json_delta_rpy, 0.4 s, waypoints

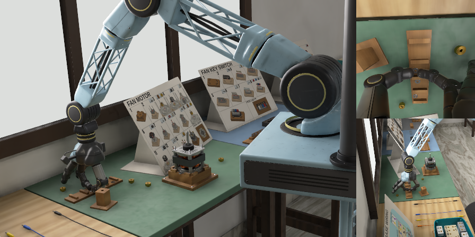R 795 -64 811, 0 0 -100, 94 -35 0, 7, tips 0 -16 157, 30 124 157, 0 14 160, -30 124 157. Base. Camera -184 1257 1524, 42 -86 -29, -90 -42 -6

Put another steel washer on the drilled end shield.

{"arm": {"position": {"x": 0.0, "y": 0.0, "z": 6.0}, "rotation": {"roll": 0.0, "pitch": 0.1, "yaw": 0.0}, "grip": 0.00, "thumb": {"thumb_x": 0.0, "thumb_y": 0.6, "thumb_z": 0.1}, "index": {"index_x": 0.0, "index_y": -13.1, "index_z": 10.4}, "middle": {"middle_x": 0.0, "middle_y": -3.6, "middle_z": -1.7}, "ring": {"ring_x": 0.0, "ring_y": -13.0, "ring_z": 10.1}}, "base": {"forward": -0.1, "left": 0.0, "turn_left": 0.0}}
